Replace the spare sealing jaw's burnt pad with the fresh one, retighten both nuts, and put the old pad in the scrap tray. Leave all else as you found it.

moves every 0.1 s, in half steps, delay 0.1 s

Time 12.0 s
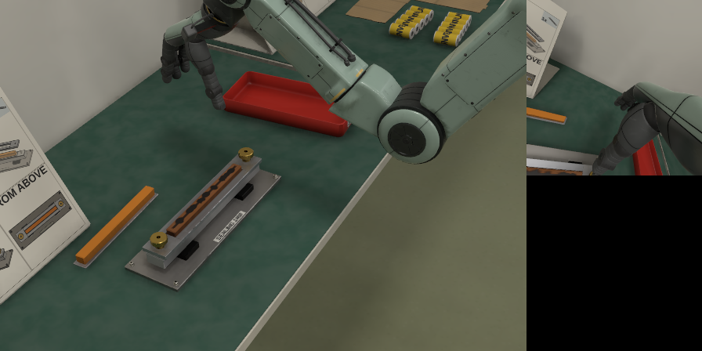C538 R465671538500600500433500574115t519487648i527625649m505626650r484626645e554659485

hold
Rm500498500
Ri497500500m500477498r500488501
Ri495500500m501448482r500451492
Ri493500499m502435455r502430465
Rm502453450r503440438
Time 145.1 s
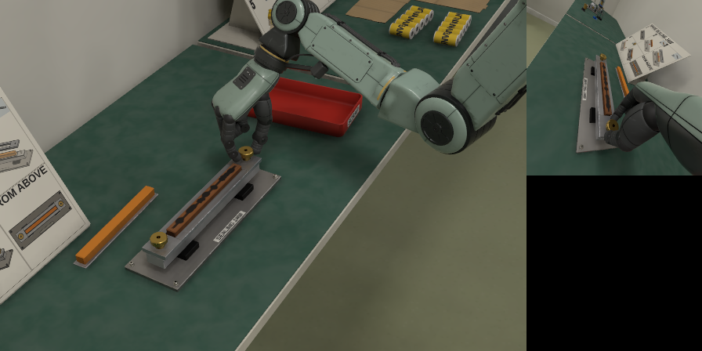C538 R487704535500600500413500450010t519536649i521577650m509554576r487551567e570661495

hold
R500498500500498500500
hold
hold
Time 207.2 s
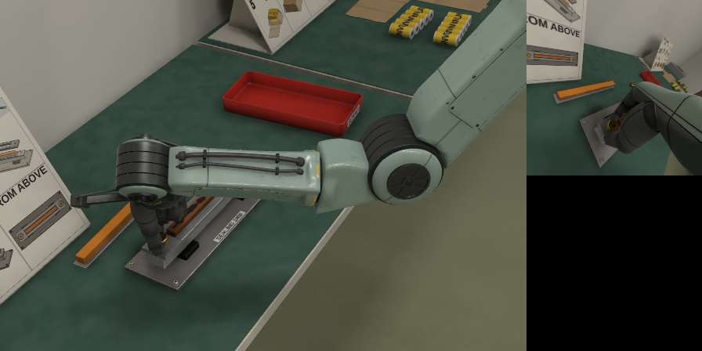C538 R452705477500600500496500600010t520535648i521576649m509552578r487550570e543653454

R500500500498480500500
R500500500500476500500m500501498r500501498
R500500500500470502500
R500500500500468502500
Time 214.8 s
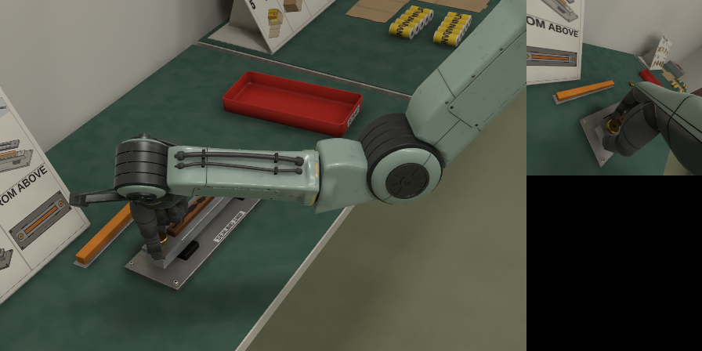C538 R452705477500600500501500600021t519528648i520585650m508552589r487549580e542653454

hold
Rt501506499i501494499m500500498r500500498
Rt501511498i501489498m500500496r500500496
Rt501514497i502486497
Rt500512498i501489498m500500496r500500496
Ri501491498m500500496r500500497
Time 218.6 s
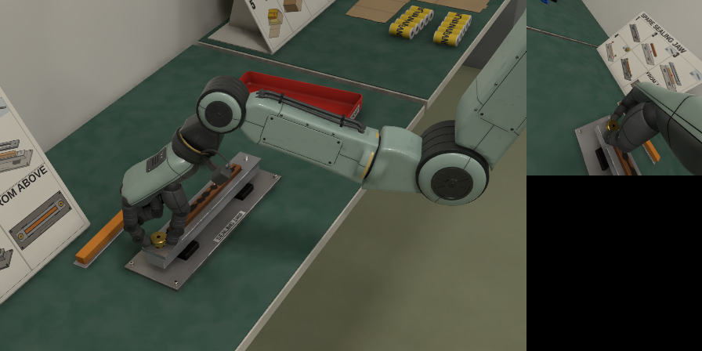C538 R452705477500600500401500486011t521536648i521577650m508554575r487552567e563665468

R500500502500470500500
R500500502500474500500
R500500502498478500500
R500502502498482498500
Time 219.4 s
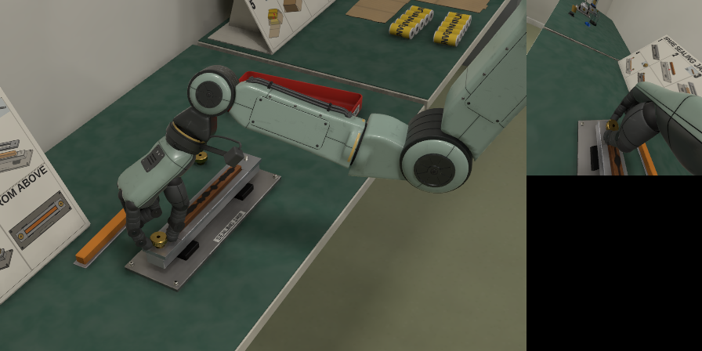C538 R452705477500600500408500460011t521536648i521577650m508554575r487552567e559663472

Rt499507498i501493498
R500502502500500498500t500501500i500499500
Rt500499500i500501500
hold
Rt500499500i500501500
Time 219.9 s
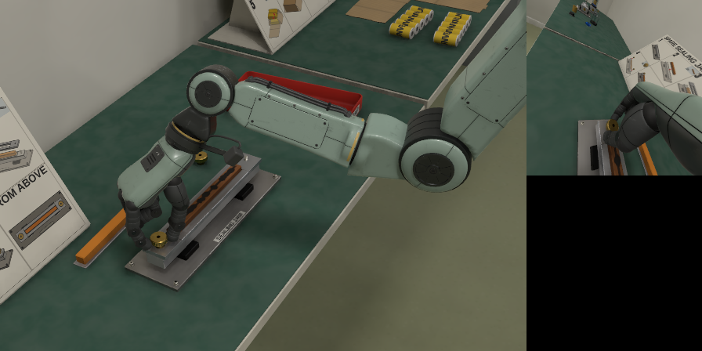C538 R452705478500600500409500460013t521534648i521579650m508554576r487552567e559662472

R500500500t500499500
Rt500495500i500504500
Rt499493500i499507500m500499506r500498505
Ri499506500m500498509r500496508
Ri499503500m500499510r500498509
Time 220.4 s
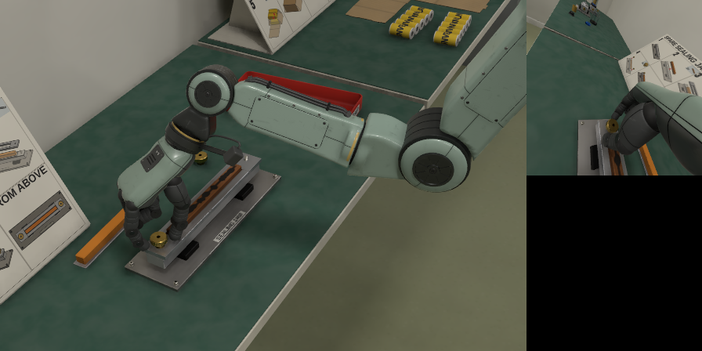C538 R452705478501600500408500460022t520528648i520585650m508553581r487549571e559662472

Rm500500507r500499507
Rt499499500m500500503r500500505
R500500500500504500500m500500503
R500500500500512500500
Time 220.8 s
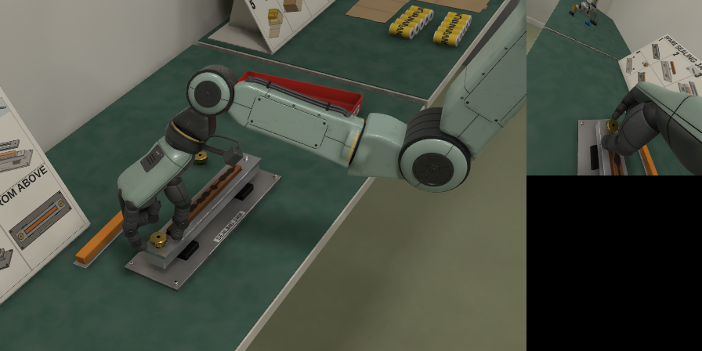C538 R452705477501600500408500461023t520527648i520586650m508552587r487548579e559662472

R500500500500520500500r500500501
R500500500500530500500
R500500500500540500500
R500500498500550500500
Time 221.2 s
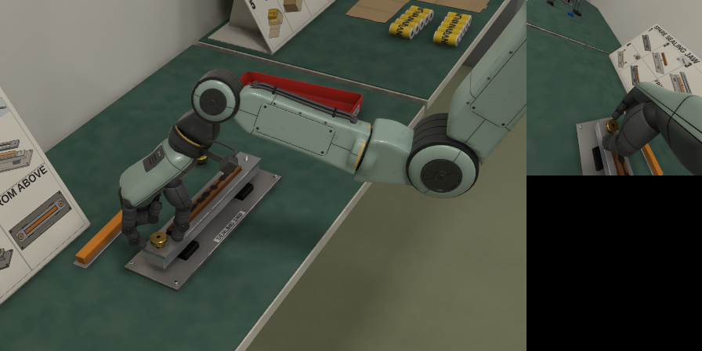C538 R452705477501600499402501482023t519527648i520586650m508552589r487548580e562664469

R502500498502554500500
R502498500502556500500
R500498500502558500500
R498498500502558500500
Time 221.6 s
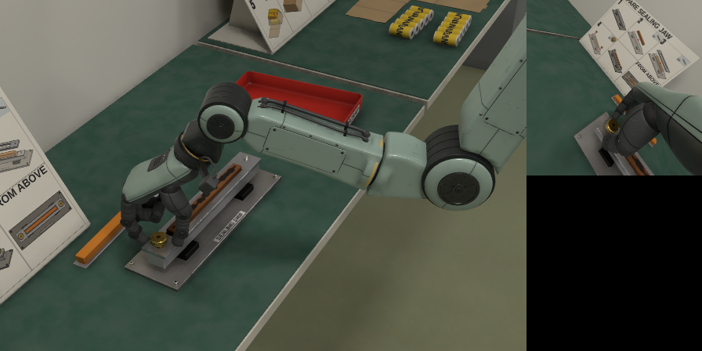C538 R452705477501600499403501525023t519527648i520586650m508552589r487548580e566666464

R500500500502556500500
R500500500502556500500
R500500498502558500500
R500500498500558498500
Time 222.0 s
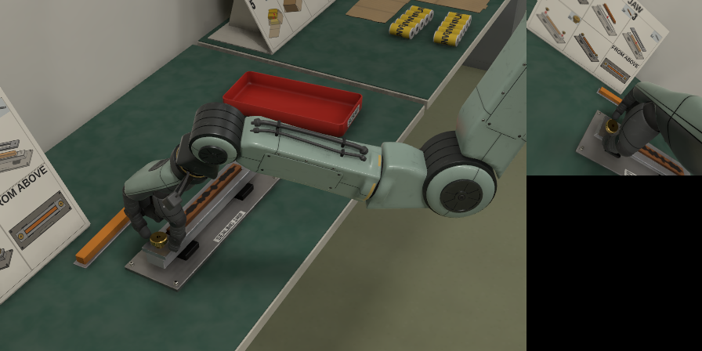C538 R452705477500600499424500564023t519527648i520586650m508552589r487548580e563665460

R500500500500556498500
R498500500502556498500
R500502498502558498500
R500500498500558498500
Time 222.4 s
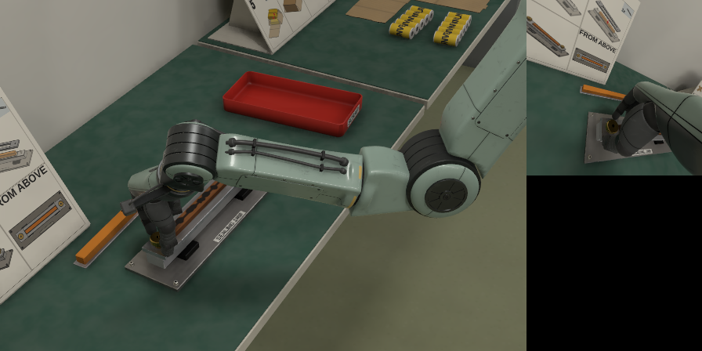C538 R452705477500600500458500591023t519527648i520586650m508552589r487548580e554661457

R500500500500554498500
R500500500500546498500
R500500498500536498500
R500498500500526498500
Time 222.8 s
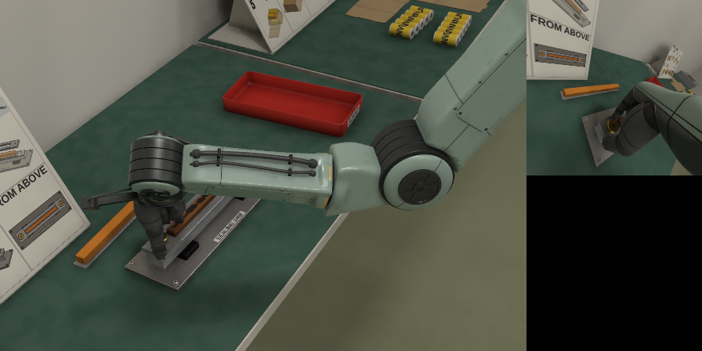C538 R452705477500600500493500600023t519527648i520586650m508552589r487548580e545654454

R500498502500516498500
R502500502
hold
hold
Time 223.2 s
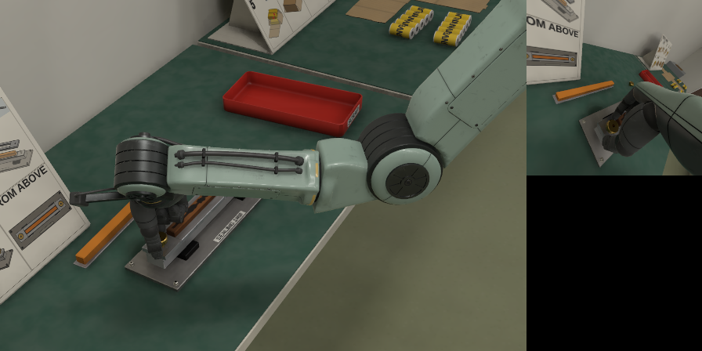C538 R452705477500600500500500600023t519527648i520586650m508552589r487548580e542653454

Rt500501500i500499500
Ri500498500
R500500500t500506499i500494499m500500499r500500498
Rt501510498i501489498m500500496r500500496
Rt501515497i502486497
Rt501512497i502488497m500500496r500500496
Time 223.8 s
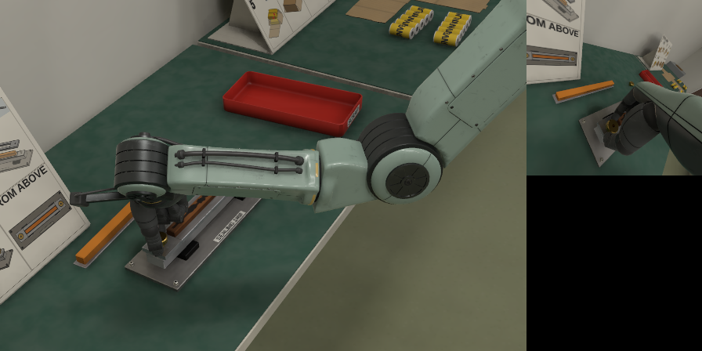C538 R452705477501600500500500600012t520534647i521577649m508552585r487548576e542653454

Rt500509498i501492498m500500496r500500497
R500500500500498500500m500500496r500500497
R500500500500492500500m500500496r500501497
R500500500500486500500t501509498i501492498m500500496r500501497
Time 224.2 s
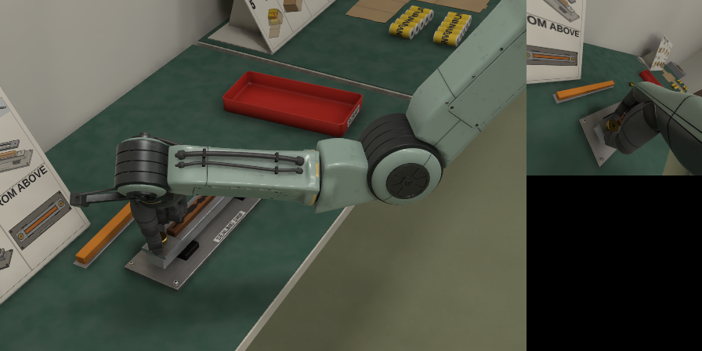C538 R452705477501600500497500600011t520535647i521577649m509552581r487549573e543653454

R500500500500482500500i501491498r500501497
R500500502500478500500m500501497r500501497
R500500502500474502500t500504500i501496500r500501497
R500500500500470502500i500497500m500501498r500501498
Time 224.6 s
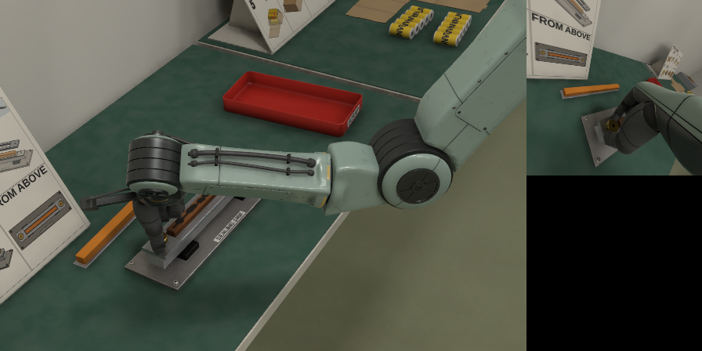C538 R452705477500600500481500598012t520534648i521577649m509553577r487550569e547656455

R500500500500468500500t500506499i501495499r500502499
R500500502500468500500t500508498i501493498
R500502502500466500500t499509498i501492498
R500502500500466502500t499511497i501491497
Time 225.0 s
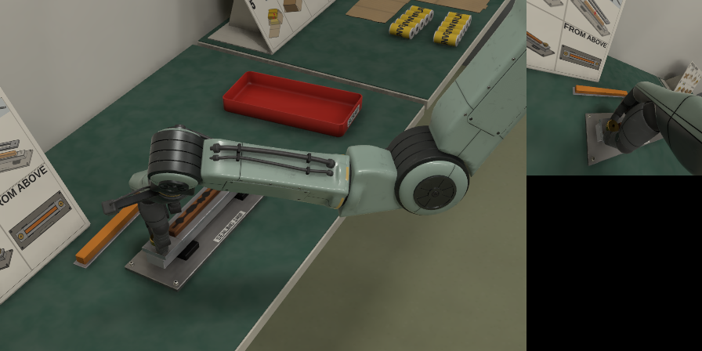C538 R452705477501600500457500590012t521535648i521577649m509554576r487552568e554660457

R500500502500466502500t500512497i502490497
R502502502500466500500
R500500500500468500500t500514497i502488497
R500500500500468500500
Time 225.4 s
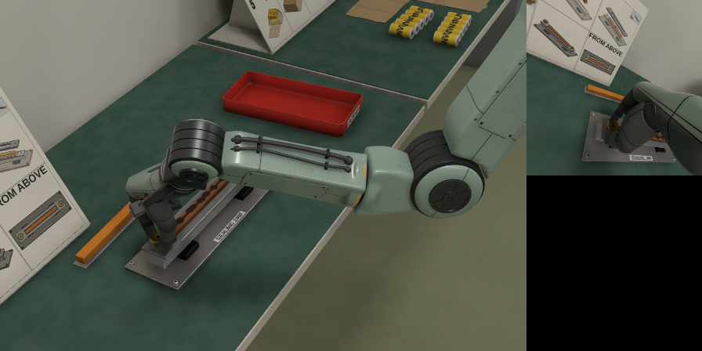C538 R452705477501600500435500576011t521535648i521577649m509554576r487552568e559663459

R500500502500466502500
R500500502498466502500
R500500502498468500500
R500500500500468500500
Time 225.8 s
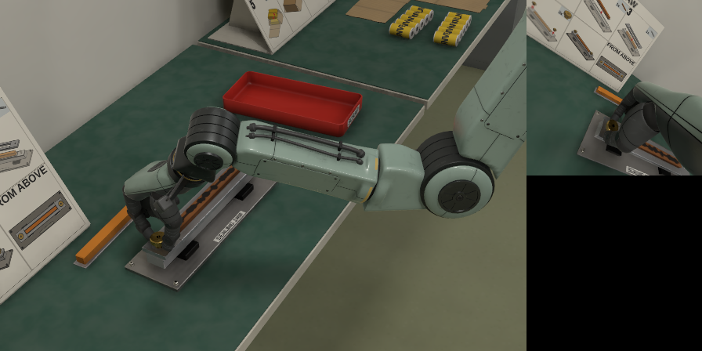C538 R452705477501600500418500557011t521535648i521577649m509554576r487552568e563665461

R500500500500466500500
R500502500500466500500
R500500500498468502500
R500500502498468502500
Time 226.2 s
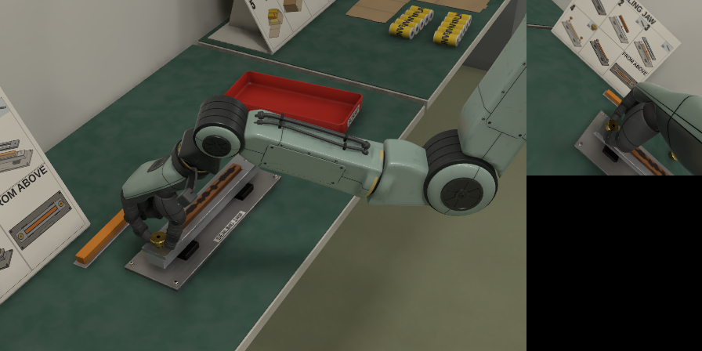C538 R452705477500600500406500534011t520536648i521577649m509554576r487552568e566666463

R500502502500466500500
R500502500500466500500
R500502502498468500500
R500502502498468500500
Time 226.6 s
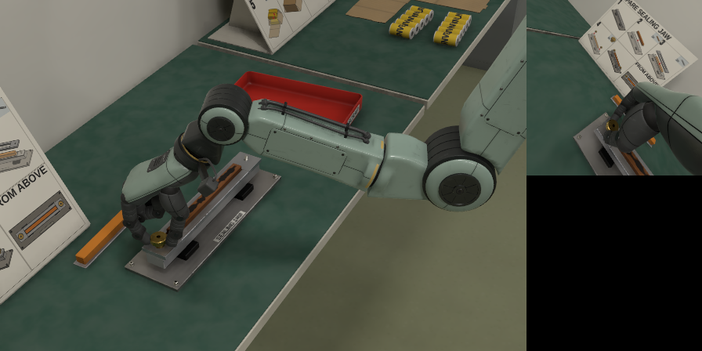C538 R452705477500600500400500509010t521536648i521577649m509554576r487552568e565666466

R500502502500466500500
R500500500500466500500
R500500500500468500500
R500502500498470500500
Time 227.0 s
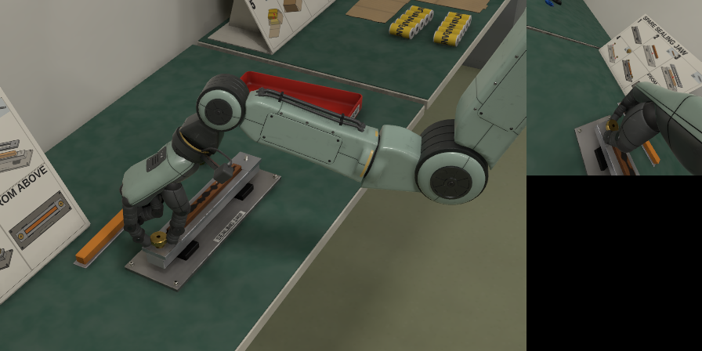C538 R452705477500600501401500483010t521536648i521577649m509554576r487552568e563665469

R500502500498470500500
R500502500500474500500
R500502500500480498500
R500500500498486498500
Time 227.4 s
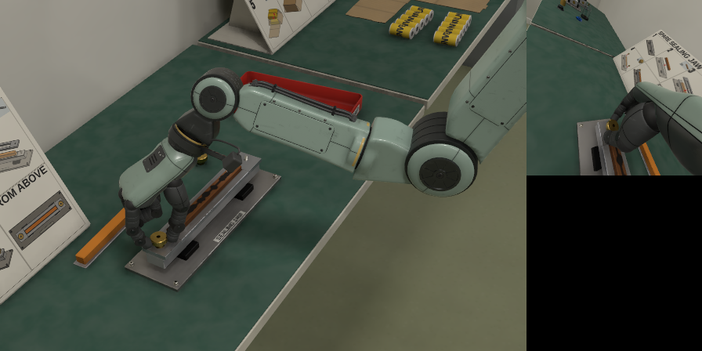C538 R452705477500600500407500464010t520536648i521577649m509554576r487552568e560663471

R500500502498490500500
R500500502500494500500
hold
hold
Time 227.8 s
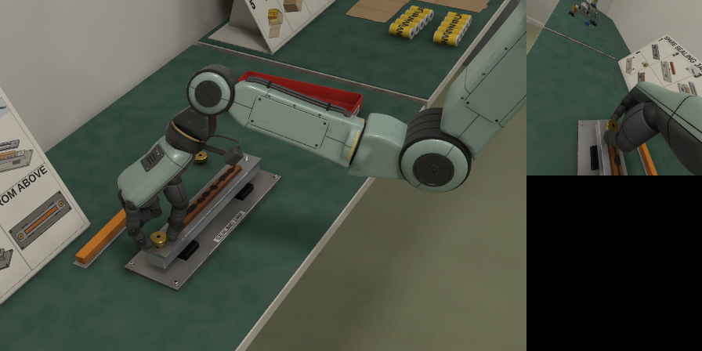C538 R452705477500600500408500460012t521535649i521578650m509554576r487552568e559662472

Rt500507498i501493498
Rt500501500i500499500
Rt500499500i500501500
hold
Rt500499500i500501500
Rt500499500
Rt500495500i500504500
Rt499493500i499507500m500499506r500498505
Rm500498509r500497508
Ri499503500m500498509r500497508
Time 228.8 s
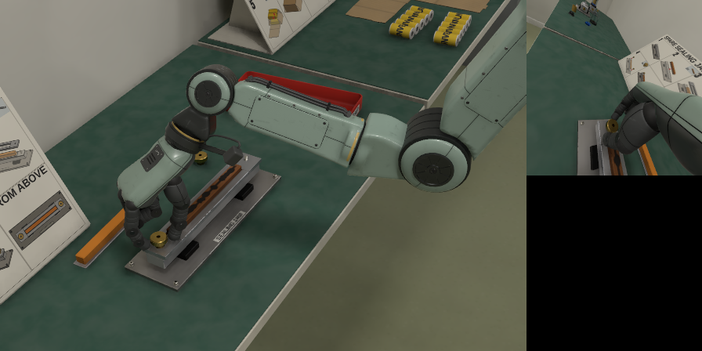C538 R452705477500600500408500460021t520529649i520584650m509553579r487551570e559662472

Rm499500507r500499506
Rm499501505r500499504
R500500500500504500500m500500503r500500503
R500500500500512500500m500501502
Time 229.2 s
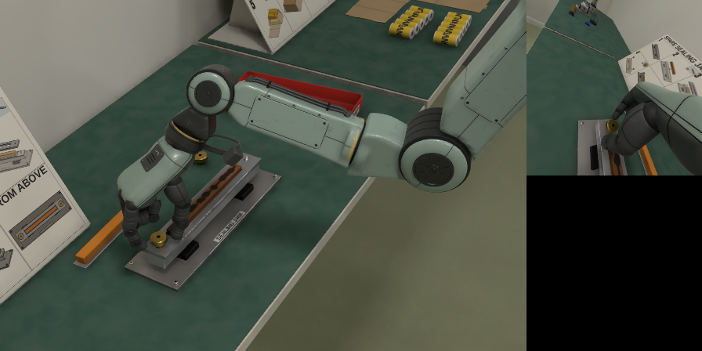C538 R452705477500600500408500460023t520527649i520586650m508552588r487548578e559662472

R500500500500520500500r500500501
R502500500500530500500
R500500500500540500500
R500500500500550500500
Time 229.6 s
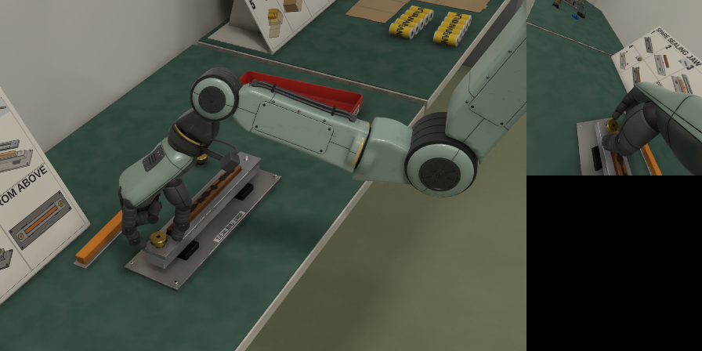C538 R452705478501600500402500478023t520527649i520586650m508552589r487548580e563664469

R500498500502554500500
R500498498502556500500
R500500498502558500500
R500500500502558500500
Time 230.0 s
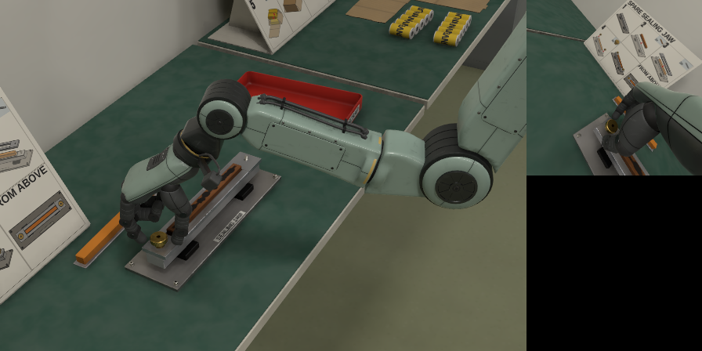C538 R452705477501600499402501520023t520527649i520586650m508552589r487548580e566666464

R500500500502556500500
R500500500502556500500
R500498498502558500500
R500500498500558498500
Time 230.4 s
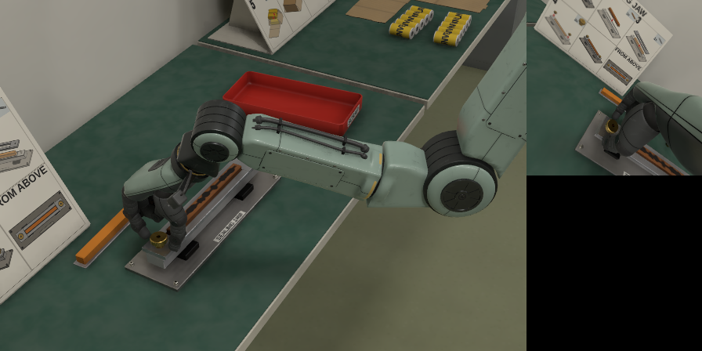C538 R452705477500600500420500560023t520527649i520586650m508552589r487548580e563665460

R500500500500556498500
R498500500502556498500
R500500498502558498500
R500500498500558498500
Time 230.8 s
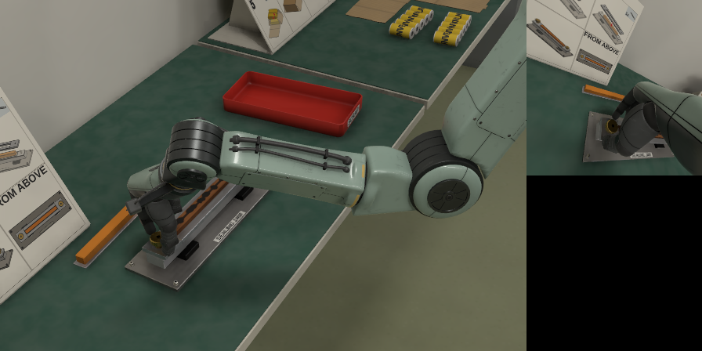C538 R452705477500600500453500588023t520527649i520586650m508552589r487548580e554661457

R500500500500552498500
R498500502500546498500
R500502500500536498500
R500500500500526498500
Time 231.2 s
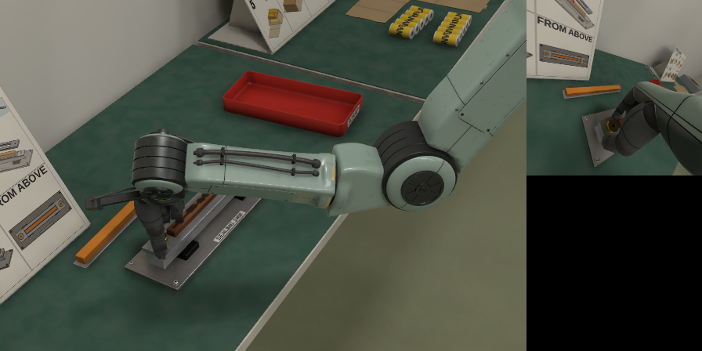C538 R452705477500600500490500600023t520527649i520586650m508552589r487548580e544654454

R500500500500516500500
R500498500500508500500
hold
hold
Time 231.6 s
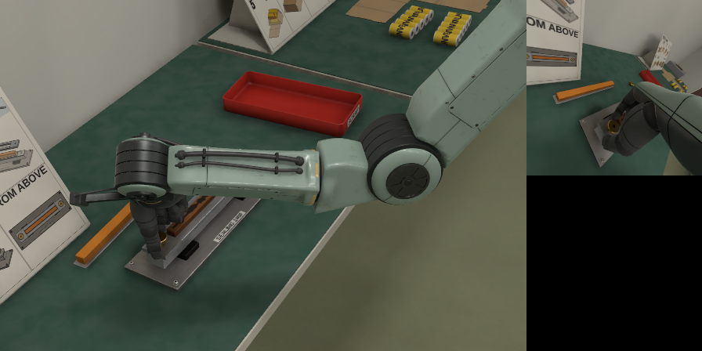C538 R452705477500600500501500600023t520527649i520586650m508552589r487548580e542652454

hold
Rt499502500i500498500
R500502500t500502500
Rt500507499i501494499m500500498r500500498
Rt500502500i500499500m500500501r500500501
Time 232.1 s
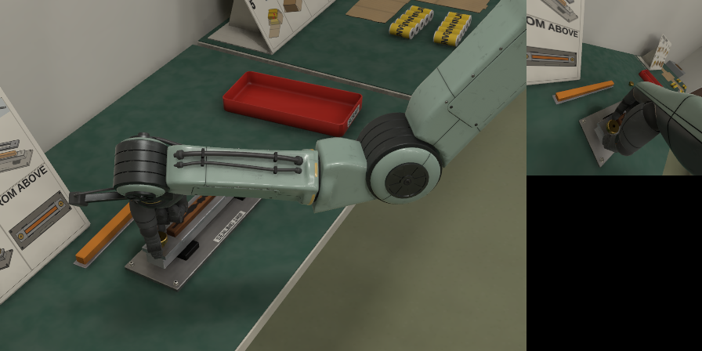C538 R452705477500600500501500600020t520529648i520584650m508553589r487548579e542652454

Rt500504500i500496500m500500501r500500501
Rt499505501i500495501r500500501
Rt500509500i501491500
Rt500501500i500499500
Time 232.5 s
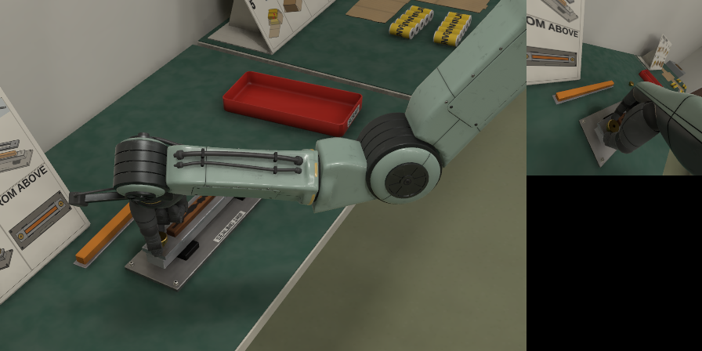C538 R452705477500600500501500600012t519535649i520578650m508552589r487548580e542652454

Rt501505498i501496498m500500498r500500498
Rt501511496i501490496m500499496r500500496
R500500500500498500500t501514496i502488496
R500500500500494500500t501514496i502488497m500500496r500500496
R500498500500488500500m500500496r500500497
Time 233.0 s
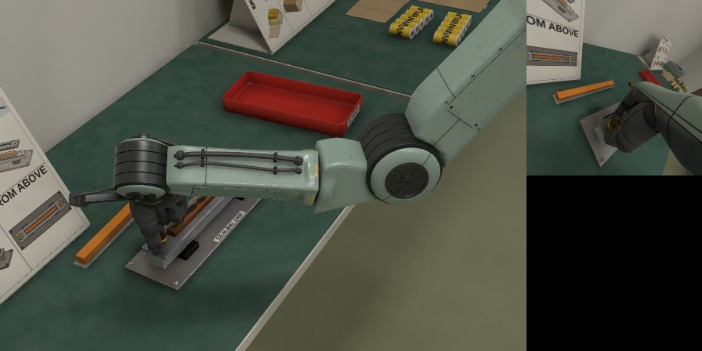C538 R452705477500600500499500600009t520536648i521577649m508552586r487548576e542653454

R500498500500484500500m500500496r500500497
R500500500500480500500m500500496r500501497
R500500500500476500500
R502498500500472500500m500500496r500501497
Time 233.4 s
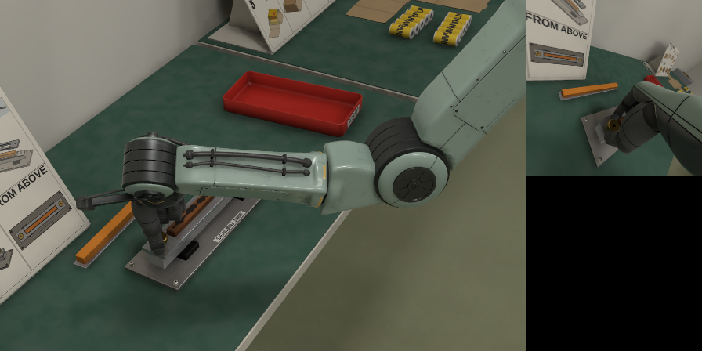C538 R452705477501600500486500599009t520536648i521577649m508552581r487549572e546656455

R500500500500468500500
R500500500500466502500m500501497r500501497
R500500500500466502500
R500500500500468500500
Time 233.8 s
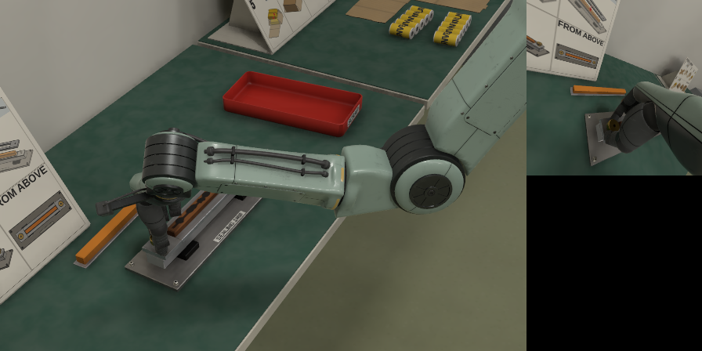C538 R452705477500600500462500593010t520536648i521577649m508553577r487550569e553660456

R500500502500468500500m500501499r500501499
R500500502500466502500
R500500502500466502500
R500500502498468500500
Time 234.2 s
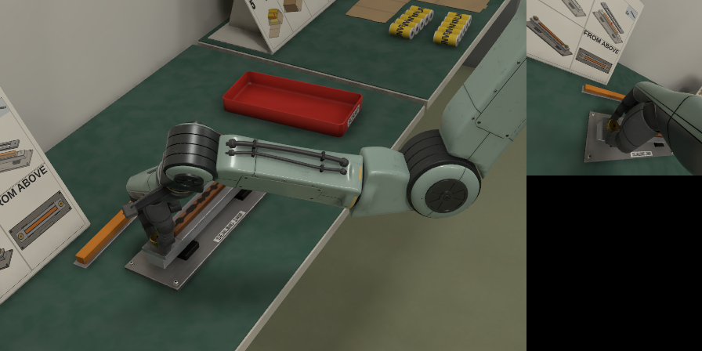C538 R452705477500600501440500580010t520536648i521577649m508554576r487551568e559663458

R500500502498468500500
R500500500500466500500
R500500500500466500500
R500500500498468502500
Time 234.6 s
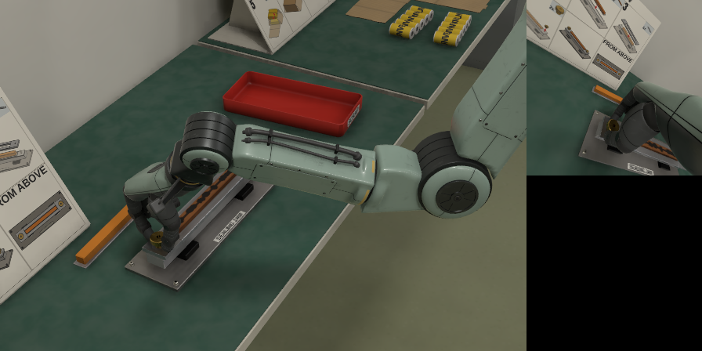C538 R452705477501600501421500562010t520536648i521577649m508554576r487551568e563665461

R500500500498468502500
R500500502500466500500
R500500500500466500500
R500500500500468500500
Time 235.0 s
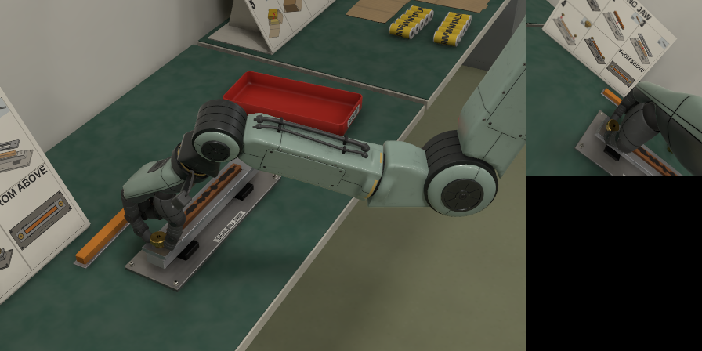C538 R452705477500600501408500540010t520536648i521577649m508554576r487551568e565666463

R500500502498468500500
R500500502498466500500
R498500500500466500500
R498500500500468500500
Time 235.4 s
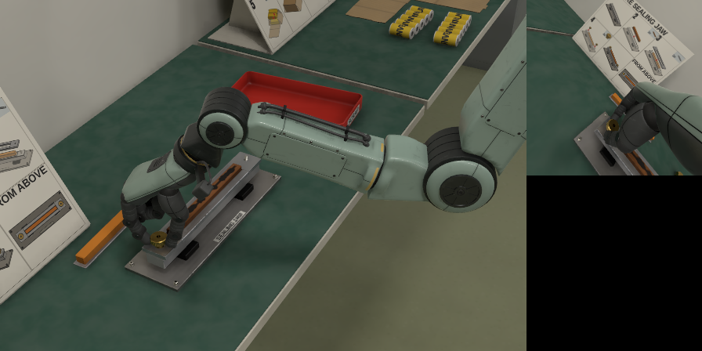C538 R452705477500600501401500515010t520536648i521577649m508554576r487551568e565666465

R500500502498468500500
R500500502498466500500
R498500500500466500500
R498500500500468500500
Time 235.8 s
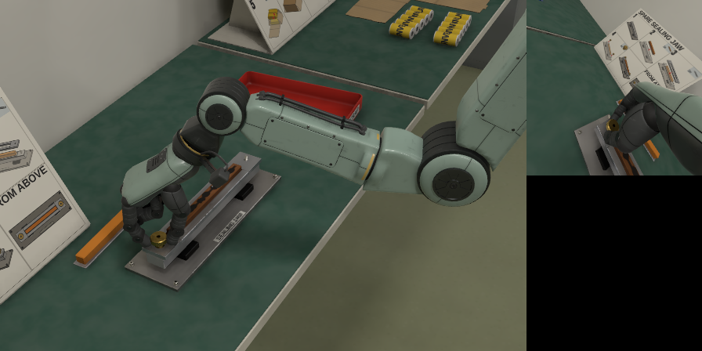C538 R452705477500600501401500489011t520536648i521577649m508554576r487551568e563665468

R498500500498470500500
R498500500498474500500
R500500500500478500500
R500500500500482498500
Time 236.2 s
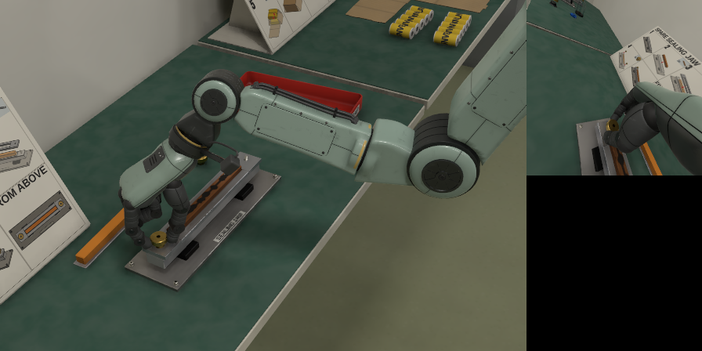C538 R452705477500600501405500468011t520536648i521576649m508554576r487551568e561663471

R498500500498486498500
R500500500498492500500
R500500500500496500500
hold
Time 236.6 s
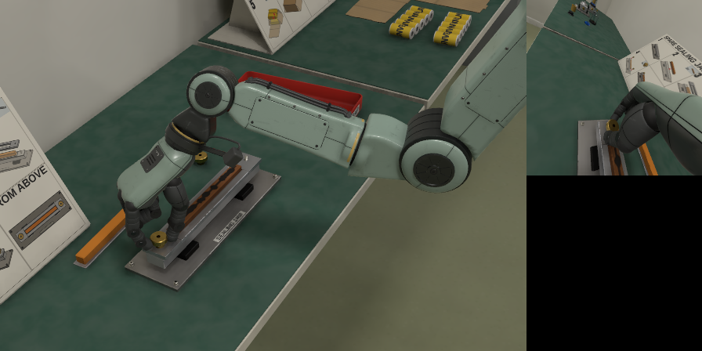C538 R452705477500600500408500460011t520536648i521577649m508554576r487551568e559662472

hold
Rt500507498i501494498
Rt500501500i500499500
Rt500499500i500501500
hold
Rt500499500i500501500
Ri500501500
Rt500496500i499505500
Rt500493500i499506500m500499506r500498505
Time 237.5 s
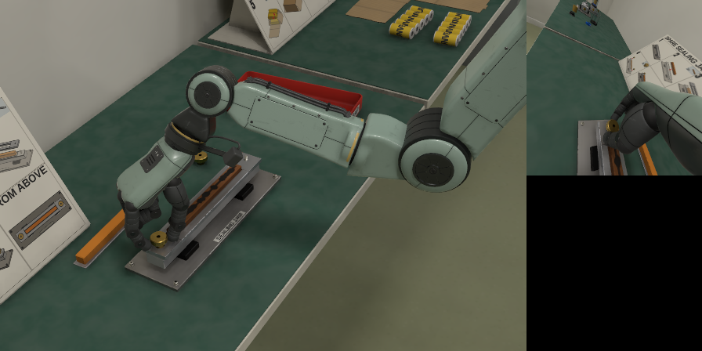C538 R452705477500600500409500459015t520533648i521580649m508554576r487551568e559662472

Rt499494500m500500507r500497508
Rm500500507r500497508
R500500500500504500500i499501500m500500507r500499507
R500500500500512500500m500500503
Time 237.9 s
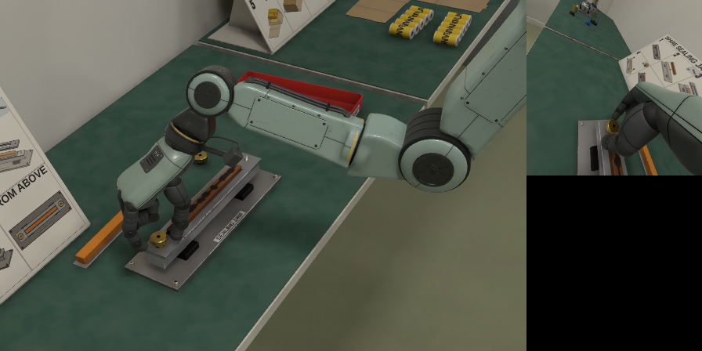C538 R452705477500600500408500461023t520527648i520585649m508553584r487548577e559662472

R500500500500522500500i500501500m500500503
R502498500500530500500m500500502r500500501
R500498500500540500500
R500500500500550500500m500500502
